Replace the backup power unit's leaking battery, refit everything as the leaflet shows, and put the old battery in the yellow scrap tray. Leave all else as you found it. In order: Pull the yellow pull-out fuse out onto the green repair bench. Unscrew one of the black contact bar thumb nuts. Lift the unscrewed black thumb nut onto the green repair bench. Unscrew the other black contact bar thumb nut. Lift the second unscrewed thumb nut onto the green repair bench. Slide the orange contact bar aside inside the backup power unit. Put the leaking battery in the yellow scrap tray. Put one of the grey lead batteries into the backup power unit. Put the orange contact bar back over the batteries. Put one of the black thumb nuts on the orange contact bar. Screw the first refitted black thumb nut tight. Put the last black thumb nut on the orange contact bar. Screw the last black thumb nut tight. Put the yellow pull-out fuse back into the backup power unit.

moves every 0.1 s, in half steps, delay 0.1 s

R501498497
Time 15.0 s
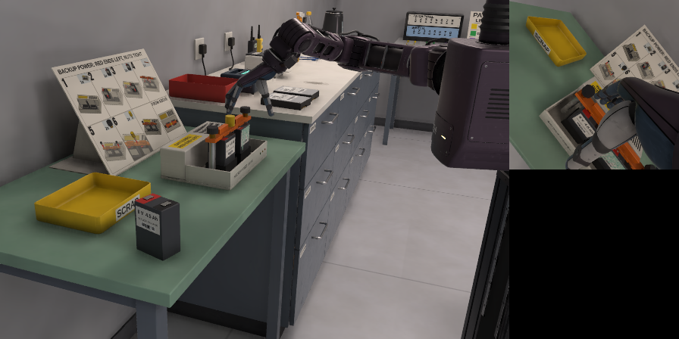C520 R499571545500600500400500505081t513490603i518589604m503589605r489590602l476588586e567541593

hold
Ri501500500r500491501l500498501
R501500497m501500500r500464495l502480506
Ri502500500m502500500r502446473l505455497
Rr502457456l506448473
Rr502480463l503468461
Rl501490471
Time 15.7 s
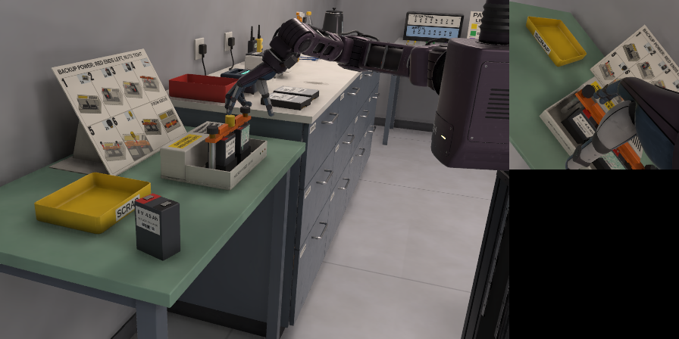C520 R499571545500600500400500505081t513490603i520589604m505589605r491536577l481543583e567541593

Rl500500486
Rr500500496l501500495
R501494497
R501482497r500500498e503484501
R501468497r500500499e503466501
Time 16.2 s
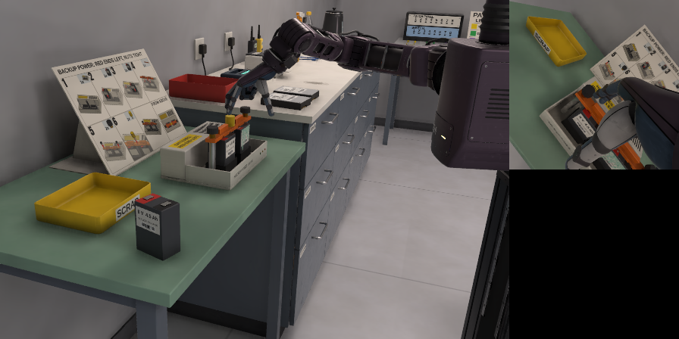C520 R499571545500600500400500505081t513489603i520589604m505589605r491533557l482533551e567541593

R501456497e503454501
R501446497e500450500
R501438497e500448500
R501442497e500450500
R501450497e503452501
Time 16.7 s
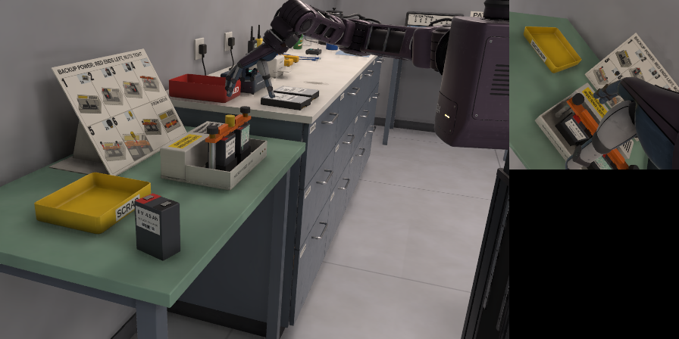C520 R499559545500600500400500505081t513489603i520589604m505589605r491533556l482533550e567529593

R501456497e503454501
R502454499e503454501
R502454499e503454501
R501462497e503458501
R501476497e503470501
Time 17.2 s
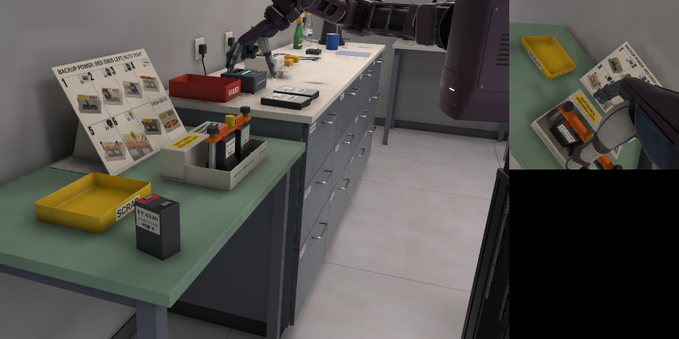C520 R499546546500600500400500505081t513489603i520589604m505589605r491533556l482533550e567517593

hold
hold
hold
R501498497
hold
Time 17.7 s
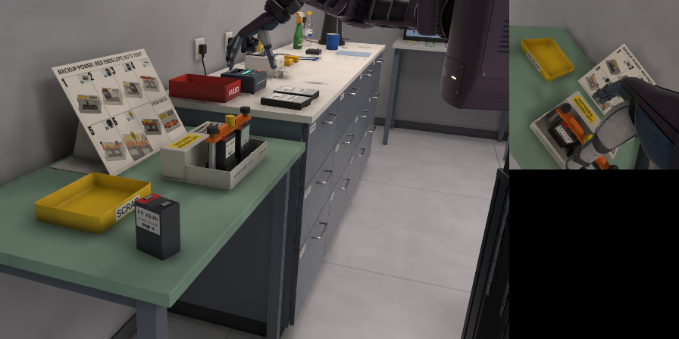C520 R499543546500600500400500505081t513489603i520589604m505589605r491533556l482533550e567513593

B502499503
B512497515
B526493532
B539490548
B546489557
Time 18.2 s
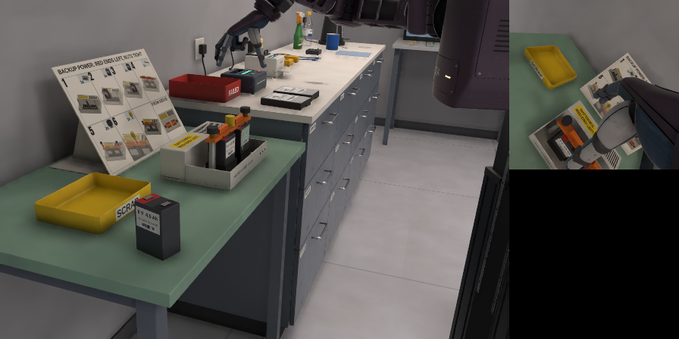C520 R489542540499600500400499499081t513489603i520589604m505589605r491533556l482533550e557513592

B548489560
B543490553
B533491541
B519495525
hold
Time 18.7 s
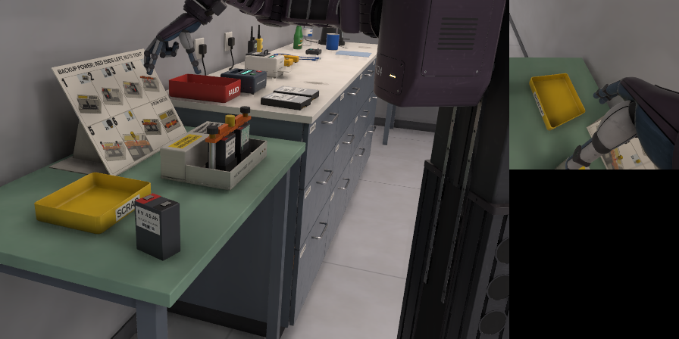C520 R456544519501600500402501480081t513489603i520589604m505589605r491533556l482533550e514513583

hold
hold
hold
hold
hold
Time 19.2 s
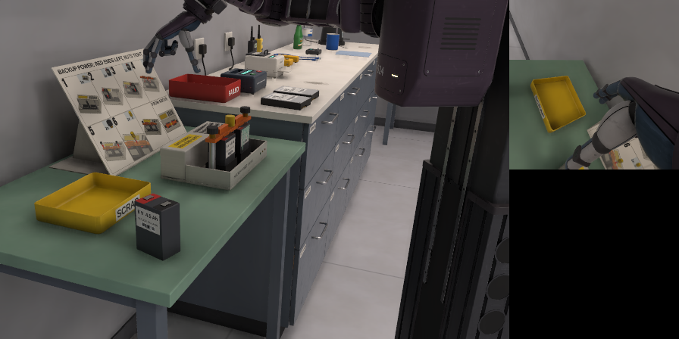C520 R457543518500600500402500479081t513489603i520589604m505589605r491533556l482533550e511513582

hold
hold
R510506511500502500500t500510501i500487501m500489500e513494514
R516516528500506500500t500512501i500485501m500488500e530490530
R527522548500510500500t500513501i500487500m500488500e544486540
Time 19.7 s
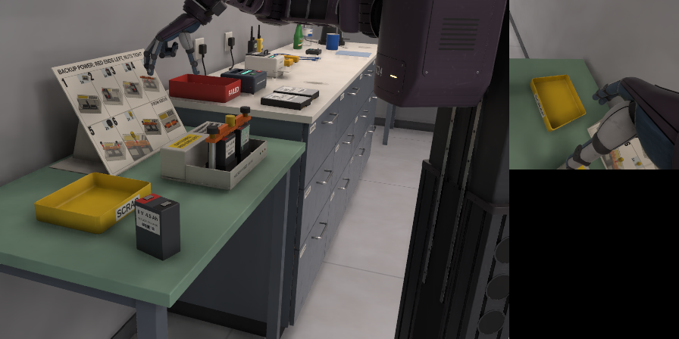C520 R458544520500600500402500480075t513495604i520581606m505584605r491533556l482533550e512512582

R536528560500514500500t500512500i500489500m500488500e554492547
R543538568500518500500t500512500i500495500m500488500e563502548
R545546575500524500500t500505500i500495500m500495500
R544544578500528500500t500504500i500496500m500495500
R542544577502530499500t500505500r500501499l500500499
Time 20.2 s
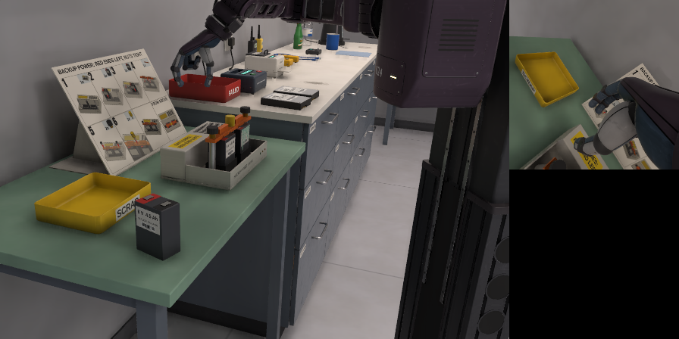C520 R468554538500600500400500497046t513510605i520568605m505568605r491533556l482533550e527512594

R542546578502530499500t501522496i499490498m500489497r500500498l500500498
R545546580502528499500t500506499i500496499m500496499r500500499l500500499
R544544578500526500500t500496500i500502500m500502500l500500501
R542542572500524500500r500500501l500500501
R537536563500518500500
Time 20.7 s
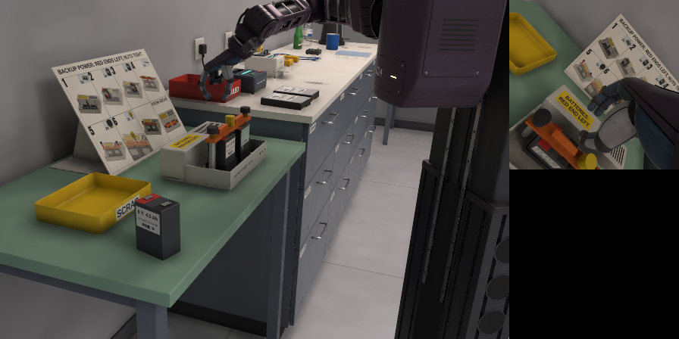C520 R478565557500600500402500520030t513520604i519562605m505562604r492533555l482533549e546512602

R532530555502514499500
R523524543502510499500
R517520530
R509510514500502500500
R503504503
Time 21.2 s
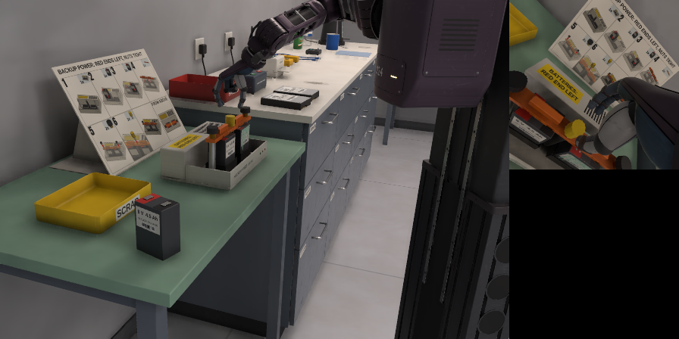C520 R486573571500600500405500532040t513513604i520565605m505566605r492533556l482533550e558509604

hold
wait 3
R501498496
R500498494
hold
hold
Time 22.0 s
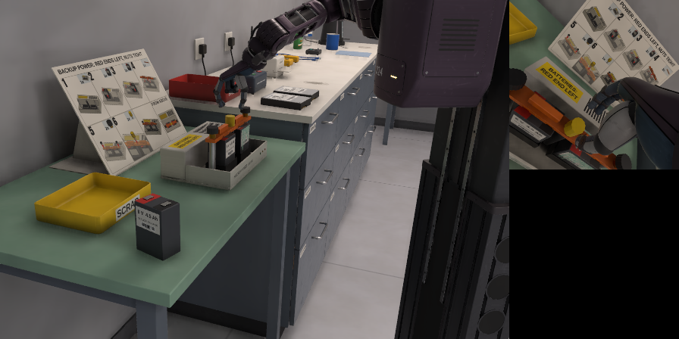C520 R486573571500600500405500532040t513513604i520565605m505566605r492533556l482533550e559509604

hold
R499514498
R497530497
R495538498
R495538498
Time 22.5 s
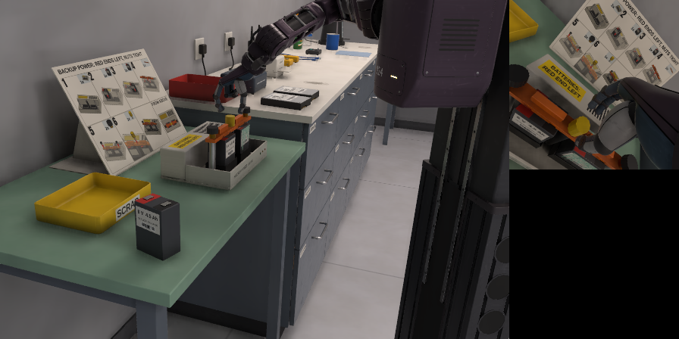C520 R486577571500600500405500532040t513513604i520565605m505566605r492533556l482533550e557509604

R499532498
R501522497
R501510497
hold
hold
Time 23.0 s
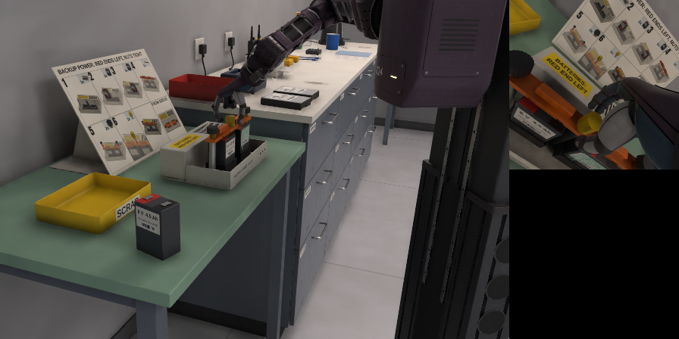C520 R486583571500600500405500532040t513513604i520565605m505566605r492533556l482533550e554511604

R501500497t500505500i500495500m500496500
hold
Rt500505500m500496500
R499500498t500504500i500496500m500496500
Rt500504500i500496500m500496500
Ri500496500m500496500
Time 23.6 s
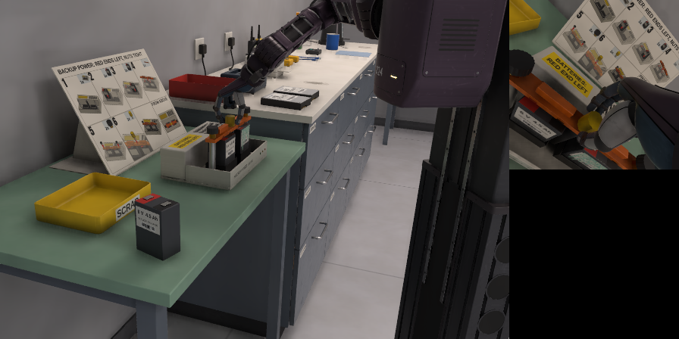C520 R486584571500600500405500532028t513519604i520559605m505560605r492533556l482533550e554511604

Rt500504500i500496500m500496500
Rt500504500i500496500m500496500
R501500497t500499500i500496500m500496500
Ri500495500m500498500
Rt500507498i500498499m500498499
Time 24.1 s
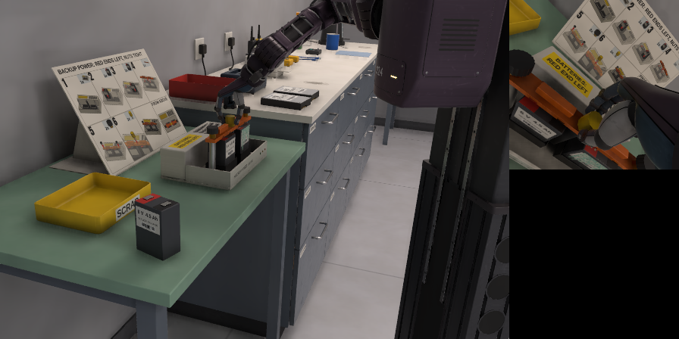C520 R486584571500600500405500532022t513521605i520554605m505555605r492533556l482533550e554511604

Rt501519495i499493497m500493497r500500498l500501498
R501500497t503528490i498488495m500488495l501500498
R499500498t503528489i498486495m499487494r500500497l501500498
Ri498486495m499486494l501500498
Rt502527489r500500498
R499490498r500500498l500500498
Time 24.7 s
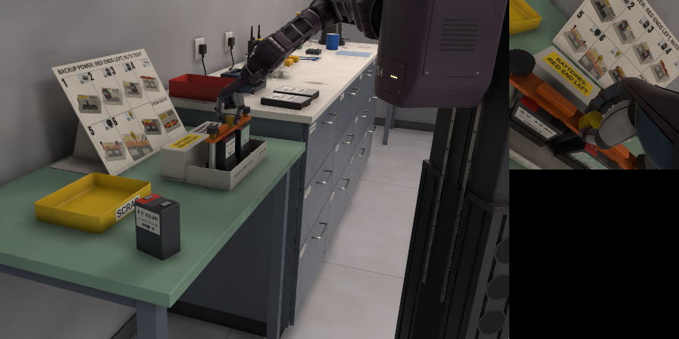C520 R486584570500600500405500532017t513524604i520553605m505554604r492533553l482533547e554511604

R500480500r500500498l500500498
R500468500
R500466500r500500498l500501498
R497466499
R496464501
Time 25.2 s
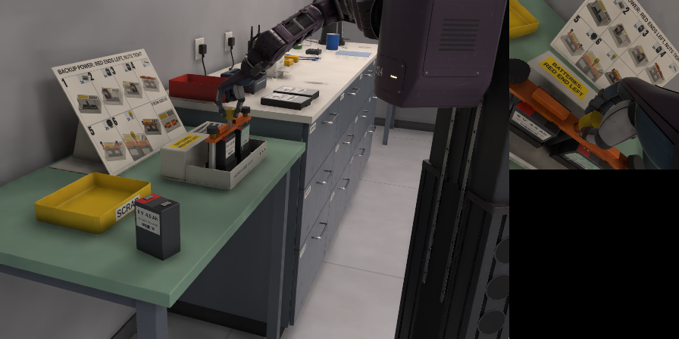C520 R486579571500600500405500532016t513525604i520552605m504554605r492533550l482533545e556509604

R496460512500498500500r500501498l500501499
R495460527500496500500
R491472548500494500500
R486486564500492500500
R483504580500490500500r500501499
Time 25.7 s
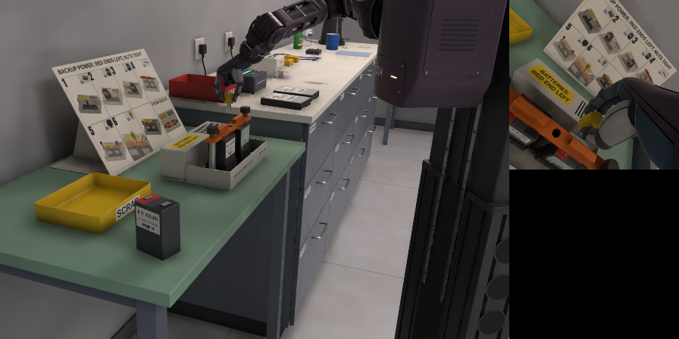C520 R484569577500600500404500529016t513525604i520552605m504554605r492534548l482535543e562507604

R483516591500488500500
R481526598500486500500
R479532598501486502500
R476538595503486501500r499501500
R474544590502486499500
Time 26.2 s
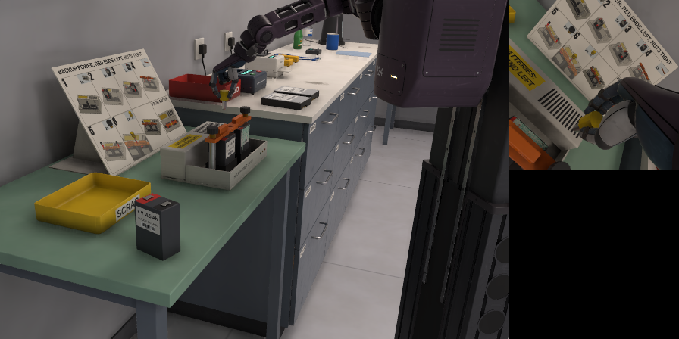C520 R480574601500600499402500518016t513525604i520552605m504554605r492535547l482535543e564504604

R476554584500486500500
R480562577501486502500
R485568560503488501500
R488570544502490499500
R493566528502494499500
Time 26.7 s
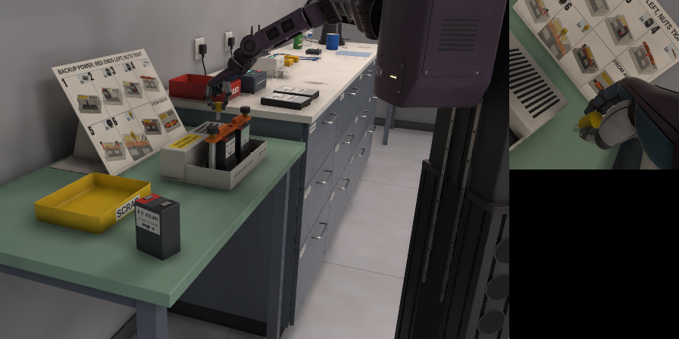C520 R474589623500600499400500506016t513525604i520552605m504554605r491536547l482535543e552512603

R495558515503496501500
R498550505
R500538500
R501524497
hold
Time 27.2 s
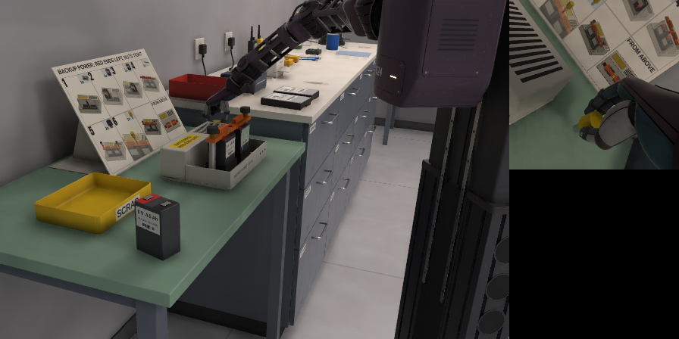C520 R473604628500600500400500503016t513525604i520552605m504554605r491536547l482535543e541520600

R501502496
hold
hold
hold
hold
R497500499501500496500
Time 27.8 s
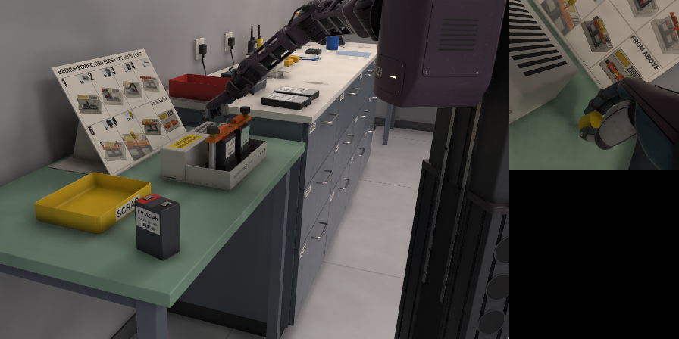C520 R473606628500600500400500503016t513525604i520552605m504554605r491536547l482535543e541521599

hold
R499502496
R502504495
R502506495
R501506497e501516496
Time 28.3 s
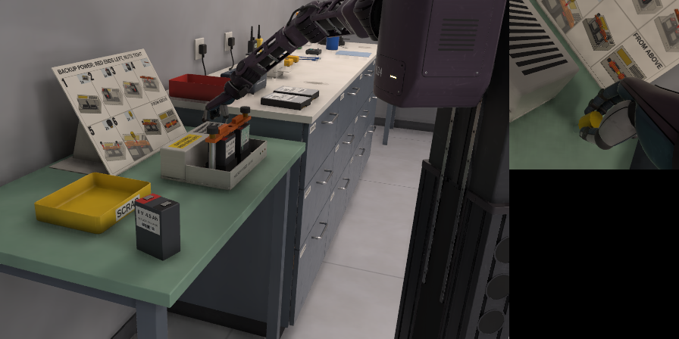C520 R473607628502600500400502503016t513525604i520552605m504554605r491536547l482535543e539522599

Re501516497
R504504499
R501498497
hold
hold
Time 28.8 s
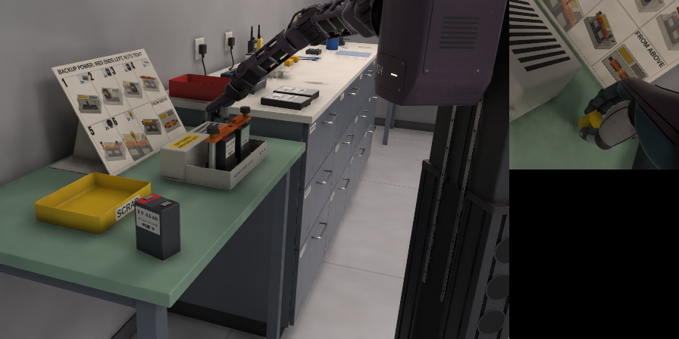C520 R473608628502600500400502503016t513525604i520552605m504554605r491536547l482535543e540524599

hold
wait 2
Rt501522492i498490497m500488495
R501498496500498500500t500509498i499496499m500495499
Rt500499500i500501500m500501500
R501494497500500500500t500497500i500503500m500503500
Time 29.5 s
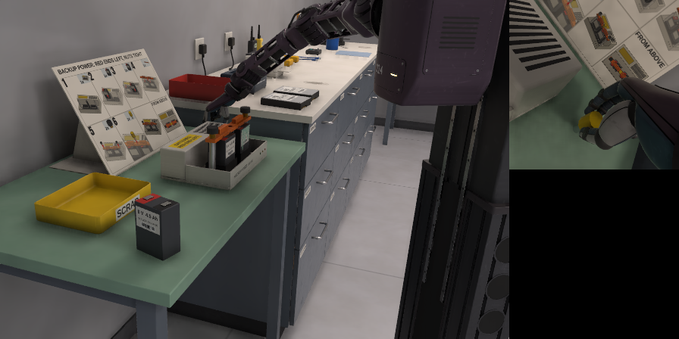C520 R473608628502600500400502502018t513524604i520553605m504555605r491536547l482535543e540524599

R501480497t500496500i500505500m500505500
R502462495500502500500t500490500i500511500m500511500r500498502l500499503
R504442492500508500500m501509500r500499505
R509430490500516500500t500494500m501505500r500499505l501498503
R514428480500524500500i499502500m501500500r500500502l501498503
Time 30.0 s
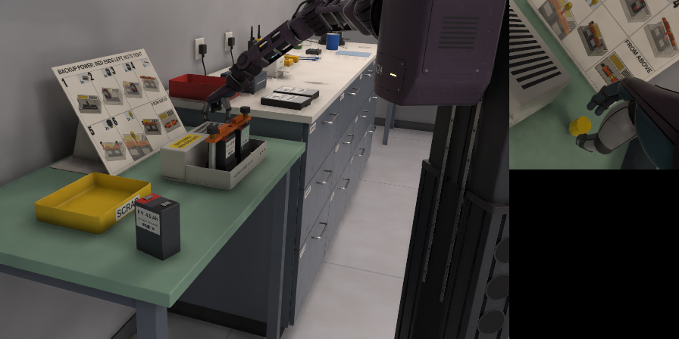C520 R474599628502600500400502507038t513514604i521564605m505566605r491534550l482534546e543518601

R517434471500528500500r500500502
R520440466500530500500e531436504
R522450460500530500500l500500501e523438500
R525460455500530500500r500500502l500500501e525452500
R525464455499530503500
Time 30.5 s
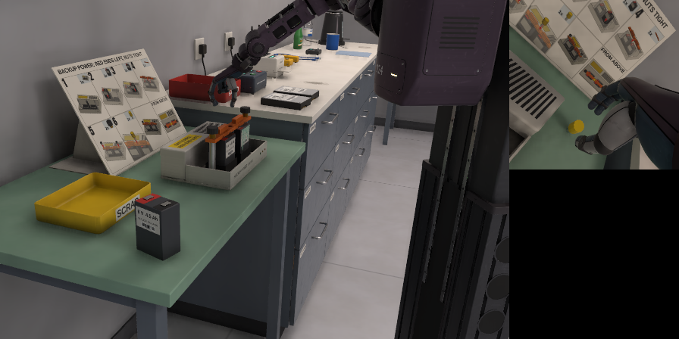C520 R479583620502600500405502531040t513513604i520565605m505565605r491534553l482532548e553501603

R533464450499534503500
R546462437500542500500r500500501l500501501
R550462430500544500500
R546470431501538502500
R537484443500528500500
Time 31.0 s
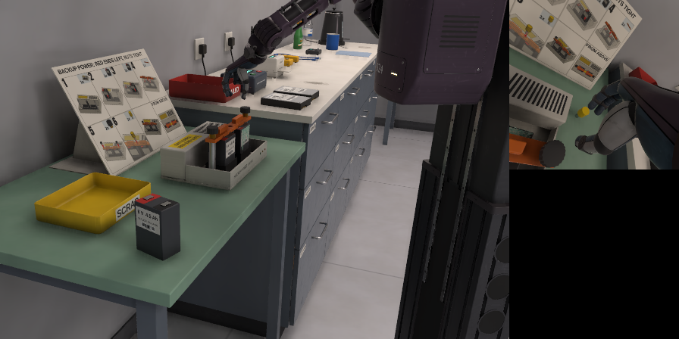C520 R489574605500600500421500561040t513513604i520565605m505565605r491534555l482533550e563493603

R529502456499520498500
R520520467499514498500
R510538480499508498500
R504540492499504498500
R501534497
